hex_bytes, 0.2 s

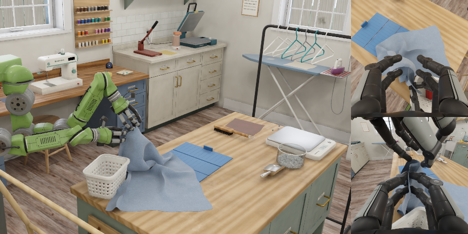R -210 786 1770, 74 22 64, 65 0 -76, 0, tips 19 -5 147, 18 6 146, -18 4 147, -18 -5 147. L -155 737 1785, 61 79 -5, -8 0 -100, 30, tips 19 23 146, 18 -24 146, -18 -23 146, -18 23 146. Camera 1924, 2 36 93, 100 -5 0

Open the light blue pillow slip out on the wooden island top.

800800800800800800FF080080080080080080080080080080080080081C7F77D6800800800BA28008328008007D87FF8007D0800800826800
